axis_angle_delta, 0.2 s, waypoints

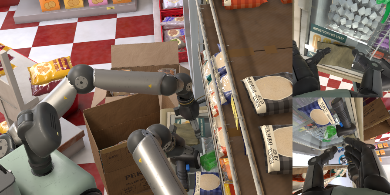R 416 -222 1007, 57 23 -79, -38 93 0, 19, tips 0 -19 145, 23 17 147, 0 18 147, -23 17 147. L 641 -89 866, 17 -5 -98, -54 -84 -5, 55, tips 0 38 145, 23 -104 128, 0 -35 147, -23 -104 128. Camera -379 -1018 2109, 52 60 -61, 69 -71 -11

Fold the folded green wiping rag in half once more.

right position: 0.0 0.0 0.0; rotation: -0.97 0.26 -0.03 0.1; gripper: 1.9; thumb: 0.0 -0.1 0.0; index: 0.0 0.0 0.0; middle: 0.0 0.0 0.0; ring: 0.0 0.0 0.0
left position: 0.1 0.0 0.0; rotation: -0.35 0.48 0.81 0.2; index: 0.0 0.1 0.0; middle: 0.0 0.1 0.0; ring: 0.0 0.0 0.0
